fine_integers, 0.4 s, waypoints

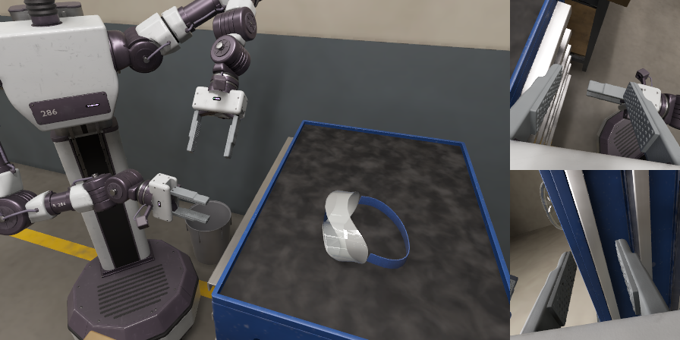R 490 235 64, 71 70 -9, -6 -6 -100, 47. L 475 259 210, 52 -47 -71, -67 -74 0, 74. Camera 1082 78 584, -75 36 -56, 44 90 -1
49027,23537,6372,-15630,6481,-5960,4689,47468,25897,20993,24953,-9600,10287,7381

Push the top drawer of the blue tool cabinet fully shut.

done
